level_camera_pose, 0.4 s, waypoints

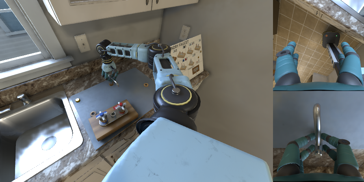R -175 479 565, -2 100 3, -77 1 -64, 9, tips 19 -14 128, 19 12 129, -19 17 130, -19 -17 130. L -410 235 -231, 0 100 0, 45 0 89, 112, tips 19 66 131, 19 -66 131, -19 -66 131, -19 66 131. Base. Head -63 47. Camera 564, 0 73 68, 100 0 0
R456620391498600503423501436009t500500500i500500500m500500500r500500500 L397559192500600500545500589112t500500500i500500500m500500500r500500500 B500500500 E500500

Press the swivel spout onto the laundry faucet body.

R456618391498600503423501436000t500509496i500483491m500478490r500522490
